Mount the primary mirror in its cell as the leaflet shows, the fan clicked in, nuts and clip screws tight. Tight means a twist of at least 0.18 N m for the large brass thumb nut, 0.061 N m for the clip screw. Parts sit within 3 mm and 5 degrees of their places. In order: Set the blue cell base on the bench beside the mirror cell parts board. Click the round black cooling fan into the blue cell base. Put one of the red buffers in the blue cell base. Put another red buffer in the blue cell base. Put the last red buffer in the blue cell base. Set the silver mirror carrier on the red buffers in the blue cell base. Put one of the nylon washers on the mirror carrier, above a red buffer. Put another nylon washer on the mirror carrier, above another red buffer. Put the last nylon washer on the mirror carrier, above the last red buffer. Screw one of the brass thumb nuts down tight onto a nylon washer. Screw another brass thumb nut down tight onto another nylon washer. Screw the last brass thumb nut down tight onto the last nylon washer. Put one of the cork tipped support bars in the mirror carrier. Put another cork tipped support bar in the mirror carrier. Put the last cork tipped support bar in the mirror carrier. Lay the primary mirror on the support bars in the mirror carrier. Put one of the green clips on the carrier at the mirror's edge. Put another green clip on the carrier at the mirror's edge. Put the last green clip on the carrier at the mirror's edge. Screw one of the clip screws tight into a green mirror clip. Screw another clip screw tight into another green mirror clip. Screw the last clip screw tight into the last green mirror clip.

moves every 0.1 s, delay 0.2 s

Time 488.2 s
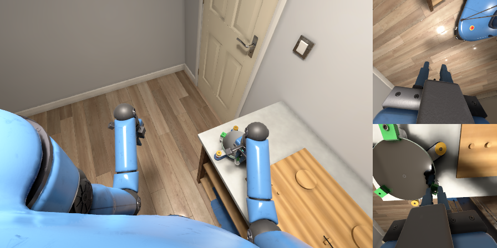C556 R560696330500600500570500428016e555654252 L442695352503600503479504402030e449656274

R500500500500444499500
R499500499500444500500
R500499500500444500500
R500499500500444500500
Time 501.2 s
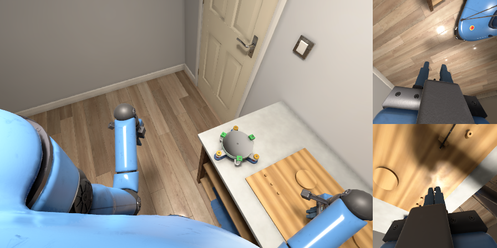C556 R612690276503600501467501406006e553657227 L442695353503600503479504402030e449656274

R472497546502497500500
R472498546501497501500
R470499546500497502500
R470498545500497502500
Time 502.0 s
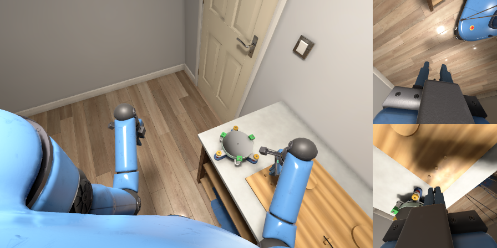C556 R586689316502600502476502403006e559655245 L442695352503600503479504402030e449656274

R468500544
R468500543501497501500
R467499543501497501500
R466500542501497500500
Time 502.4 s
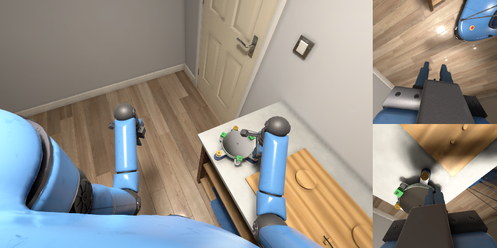C556 R572689335501600499480499402006e558651261 L442695352503600503479504402030e449656274

R465501541501497500500
R464501539
R465500535501499500500
R471500527
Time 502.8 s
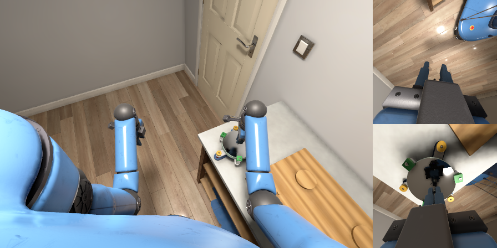C556 R557689353501600500484500401006e554643276 L442695353503600503479504402030e449656274

R479501517500499501500
R489501508
hold
R500499500501500500500
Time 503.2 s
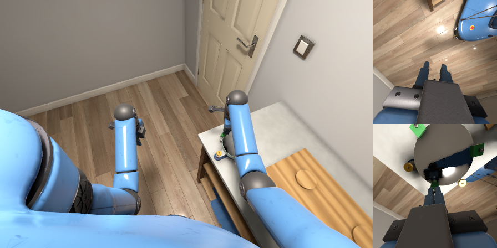C556 R546689362501600499486499401006e550638283 L442695352503600503479504402030e450656273

hold
hold
hold
hold
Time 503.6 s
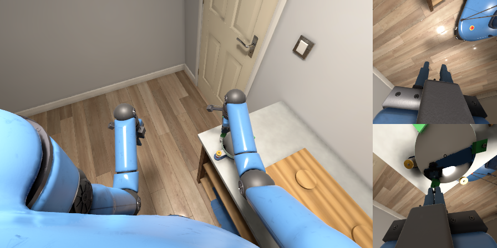C556 R545689363500600500486500401006e550637284 L442695353503600503479504402030e449656274

R501503500
R501507500
R500507500
R500505499
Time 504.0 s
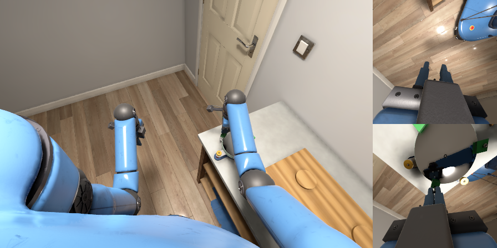C556 R545690363500600500486500401006e550637284 L442695352503600503479504402030e449656274

R500504499
R500505500
hold
hold
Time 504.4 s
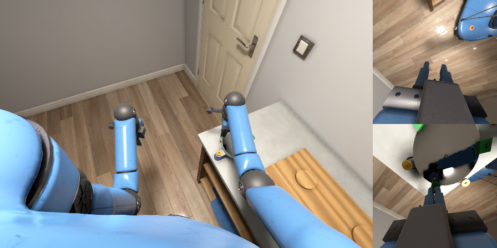C556 R545693363500600500486500401006e550638283 L442695352503600503479504402030e449656274

hold
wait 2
R500501500
R500503500
R500504500
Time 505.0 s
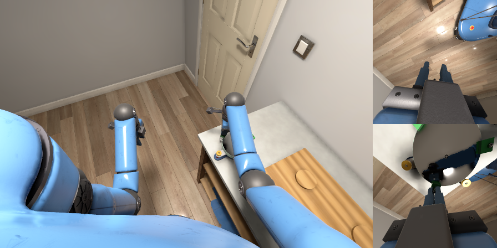C556 R545694363500600500486500401006e550638283 L442695353503600503479504402030e449656274

R500505499
R500504500
R500502500
hold
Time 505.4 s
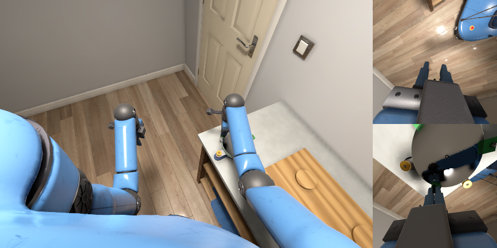C556 R545695363500600500486500401006e550638283 L442695353503600503479504402030e449656274

hold
R500502500500521500500
R500502500500543500500
R500502500500550500500
R500502500500551501500
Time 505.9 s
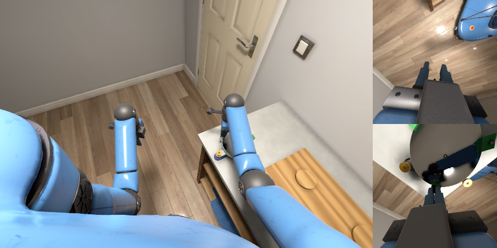C556 R545695363500600500473500404006e550638284 L442695353503600503479504402030e449656274

R500502500500551501500
R500502500500547500514
R500502500500529500510
R500502500500511500500
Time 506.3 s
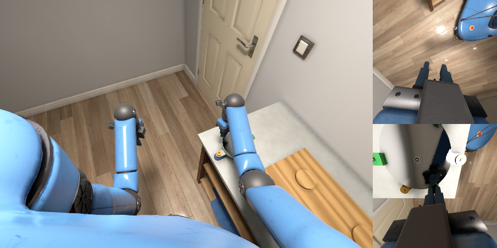C556 R545695363500600500414500449006e550638284 L442695353503600503479504402030e449656274

hold
hold
hold
hold
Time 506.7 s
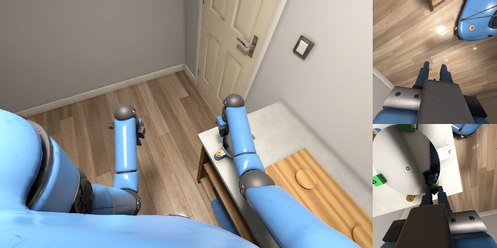C556 R545696363500600500404500473016e550638283 L442695352503600503479504402030e449656274

R500499500
hold
hold
hold
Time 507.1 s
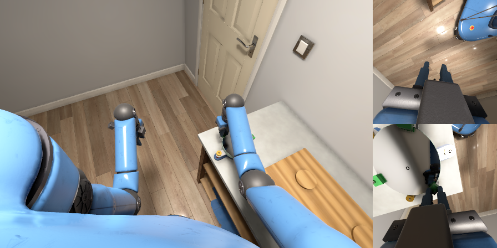C556 R545696363500600500404500473016e550638284 L442695353503600503479504402030e449656274

R500499500500476500500
R500498500500452500500
R500498500500445500500
R500499500500445500500
R500500499500445500500
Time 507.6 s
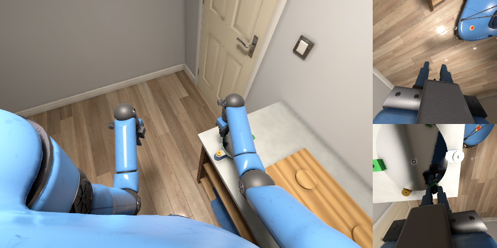C556 R545695363500600500426500433016e550637284 L442695352503600503479504402030e449656274

R500500499500444500500
R500500500500444500500
R500500500500444500500
R500500500500444500500
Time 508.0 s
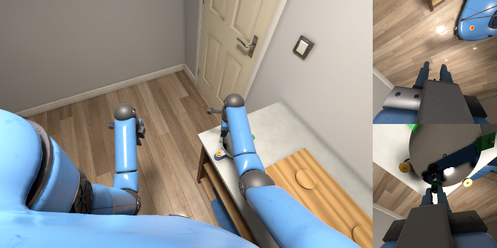C556 R545695363500600500502500400016e550638283 L442695352503600503479504402030e449656274

R500499500500445500500
R500499500500445500500
R500500500500444500500
R500500500500444500500
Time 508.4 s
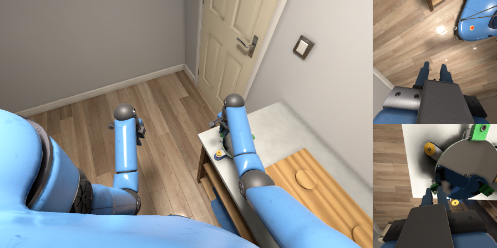C556 R545695363500600500569500428016e550638283 L442695352503600503479504402030e449656274

R500500500500445500500
R500499500500445500500
R500499499500444500500
R500500499500444500500
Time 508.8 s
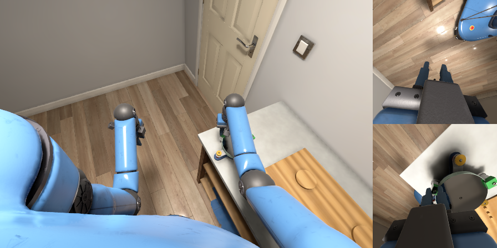C556 R545695363500600500599500515016e550638283 L442695352503600503479504402030e449656274

R500500500500445499500
R500500500501445500500
R500500500500444500500
R500500500500444500500
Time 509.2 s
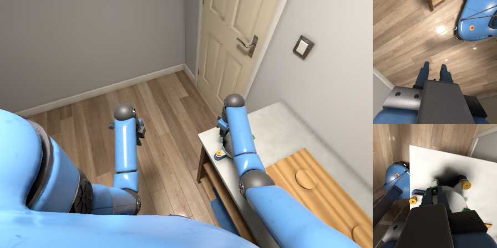C556 R545695363500600500562500578016e550638283 L442695353503600503479504402030e449656274

R500499500500445500500
R500500499500445500500
R500500500500444500500
R500501500500444500500
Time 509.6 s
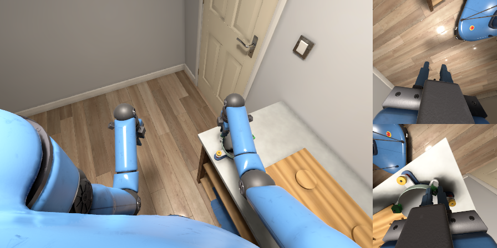C556 R545695363500600500472500596016e550638283 L442695352503600503479504402030e449656274

R500501500501449500484
R500500499501468500500
R500500499500489500500
hold
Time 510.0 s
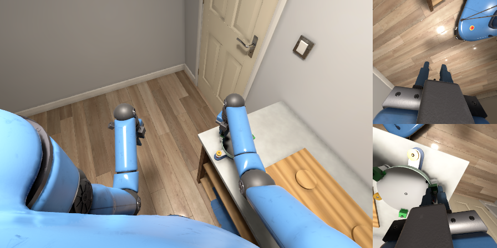C556 R545696363500600500413500549016e550638283 L442695352503600503479504402030e449656274

R500500500
hold
R500500500500504500500
R500500500500524500500
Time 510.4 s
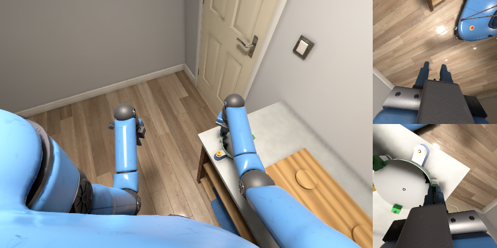C556 R545696363500600500411500545007e550638284 L442695353503600503479504402030e449656274

R500500500500545500500
R500500500500553500500
R500500500500555500500
R500500500500556500500
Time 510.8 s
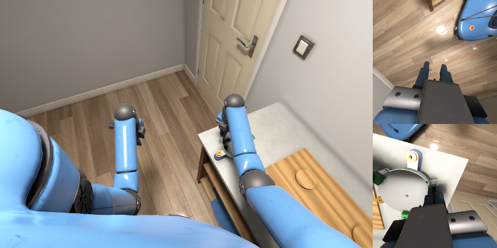C556 R545696363500600500440500580007e550638283 L442695353503600503479504402030e449656274

R500500500500556500500
R500500500500555500500
R500499500500555500500
R500499500500556500500
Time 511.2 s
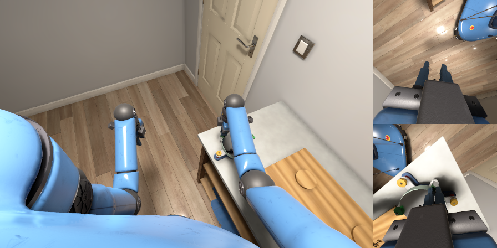C556 R545696363500600500521500598007e550638283 L442695353503600503479504402030e449656274

R500499500500556500500
R500499500500556500500
R500499500500556501500
R500499500500556501500
